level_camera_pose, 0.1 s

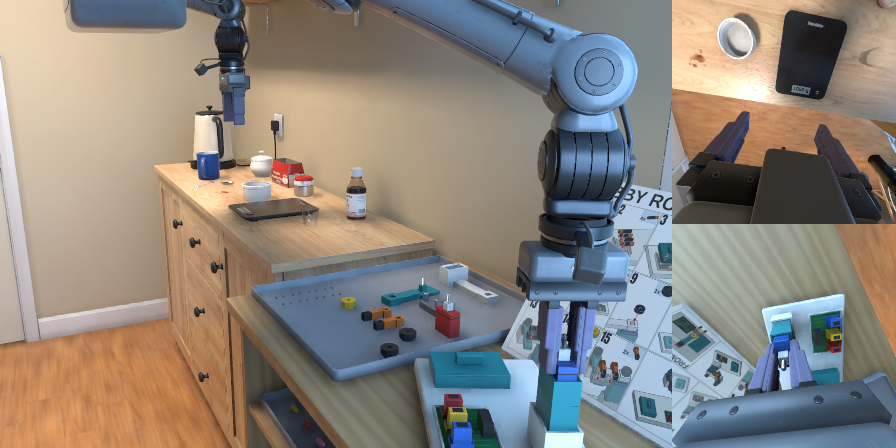R 237 304 586, 0 100 0, -100 0 2, 19. L -279 158 1689, 0 100 0, 42 0 -91, 94. Base. Camera 441, 0 26 97, 100 0 0
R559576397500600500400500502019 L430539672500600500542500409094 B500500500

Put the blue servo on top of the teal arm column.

R559576397500600500400500502034
